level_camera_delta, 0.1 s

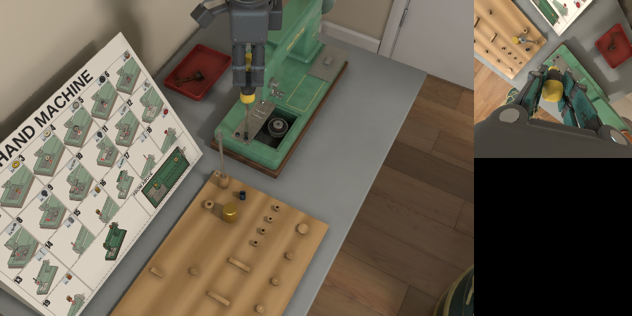R 14 591 594, 0 100 -1, 2 1 100, 28. Base. Camera 840, -1 82 57, 100 1 0

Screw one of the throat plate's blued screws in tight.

R500500501500449500472 B500500500
